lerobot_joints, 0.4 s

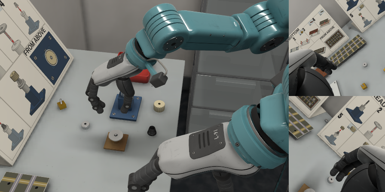R joints 31 15 -34 99 3 -83 40, 526 -143 113, 0 0 -100, 100 -9 0, 36, tips 15 22 125, 24 72 126, 7 73 126. L joints 16 0 -23 139 -11 -115 16, 387 136 228, 0 0 -100, -100 0 0, 96, tips 15 12 123, 21 -106 124, 4 -106 125. Torso joints 368. Base. Camera 427 378 614, 4 -75 -66, -100 -7 1
{"right_j1.pos": 30.5, "right_j2.pos": 15.0, "right_j3.pos": -33.9, "right_j4.pos": 98.7, "right_j5.pos": 3.4, "right_j6.pos": -83.1, "right_j7.pos": 40.0, "right_grip.pos": 37, "right_thumb_x.pos": 14.8, "right_thumb_y.pos": 21.9, "right_thumb_z.pos": 124.7, "right_index_x.pos": 24.4, "right_index_y.pos": 72.3, "right_index_z.pos": 125.5, "right_middle_x.pos": 7.0, "right_middle_y.pos": 72.7, "right_middle_z.pos": 125.6, "left_j1.pos": 16.3, "left_j2.pos": -0.4, "left_j3.pos": -22.6, "left_j4.pos": 139.1, "left_j5.pos": -10.9, "left_j6.pos": -115.1, "left_j7.pos": 15.8, "left_grip.pos": 100, "left_thumb_x.pos": 15.2, "left_thumb_y.pos": 12.0, "left_thumb_z.pos": 123.1, "left_index_x.pos": 21.2, "left_index_y.pos": -105.7, "left_index_z.pos": 124.2, "left_middle_x.pos": 4.1, "left_middle_y.pos": -106.2, "left_middle_z.pos": 125.3, "t1.pos": 367.5, "forward.pos": 0.0, "left.pos": 0.0, "turn_left.pos": 0.0}

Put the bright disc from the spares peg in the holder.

{"right_j1.pos": 27.4, "right_j2.pos": 14.1, "right_j3.pos": -35.2, "right_j4.pos": 92.2, "right_j5.pos": 0.5, "right_j6.pos": -74.4, "right_j7.pos": 41.5, "right_grip.pos": 37, "right_thumb_x.pos": 14.9, "right_thumb_y.pos": 21.8, "right_thumb_z.pos": 124.8, "right_index_x.pos": 24.3, "right_index_y.pos": 71.5, "right_index_z.pos": 125.5, "right_middle_x.pos": 6.9, "right_middle_y.pos": 72.3, "right_middle_z.pos": 125.6, "left_j1.pos": 16.3, "left_j2.pos": -0.4, "left_j3.pos": -22.6, "left_j4.pos": 139.1, "left_j5.pos": -10.9, "left_j6.pos": -115.1, "left_j7.pos": 15.8, "left_grip.pos": 100, "left_thumb_x.pos": 15.1, "left_thumb_y.pos": 12.0, "left_thumb_z.pos": 123.1, "left_index_x.pos": 21.2, "left_index_y.pos": -105.7, "left_index_z.pos": 124.2, "left_middle_x.pos": 4.1, "left_middle_y.pos": -106.2, "left_middle_z.pos": 125.3, "t1.pos": 367.5, "forward.pos": 0.1, "left.pos": 0.1, "turn_left.pos": 0.0}
